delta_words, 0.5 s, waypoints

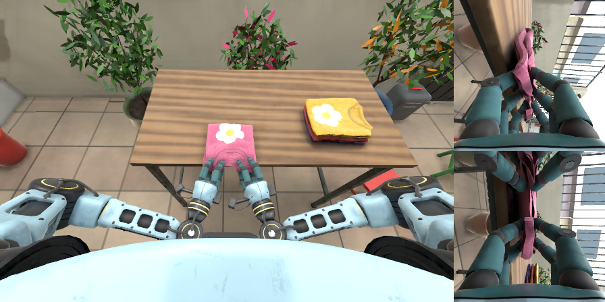R 58 528 250, -29 10 95, 0 -100 10, 2, tips 18 -7 133, 19 11 132, -19 10 132, -19 -9 133. L -34 528 250, 29 10 95, 0 -99 10, 2, tips 19 6 132, 19 -13 132, -19 -10 133, -19 8 132. Base. Head 0 60. Camera 568, 0 87 50, 100 0 0

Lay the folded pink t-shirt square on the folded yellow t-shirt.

R up 117 away 76 tipnear 35 close 2t500527484i500464476m500465477r500536475 L left 1 up 115 away 76 tipnear 34 close 2t500476485i500535478m500536475r500466476 B500500500 E500500
